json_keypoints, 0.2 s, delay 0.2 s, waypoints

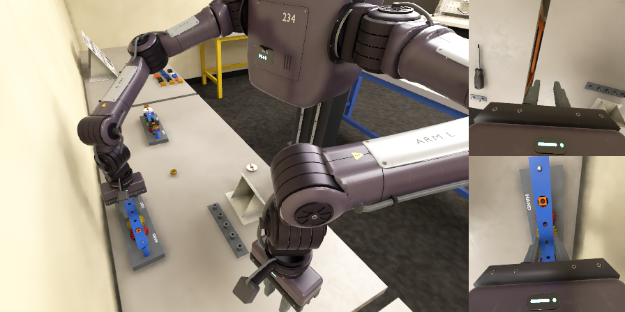R 550 -138 87, 0 0 -100, 99 -13 0, 27. L 430 344 211, 0 0 -100, 0 -100 0, 28. Base. Camera 630 475 699, -49 -63 -60, -79 61 0
{"right": {"points": [550.1, -137.3, 206.5, 526.0, -134.5, 86.6, 573.1, -140.7, 86.4]}, "left": {"points": [429.4, 344.1, 330.8, 429.7, 319.9, 210.8, 429.8, 367.8, 210.7]}, "base": [0.0, 0.0, 0.000]}

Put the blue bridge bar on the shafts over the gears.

{"right": {"points": [549.7, -137.0, 202.1, 539.3, -136.1, 82.1, 559.4, -138.8, 82.0]}, "left": {"points": [428.4, 343.4, 330.9, 429.1, 319.0, 211.0, 429.2, 366.8, 210.8]}, "base": [0.4, -0.1, -0.001]}
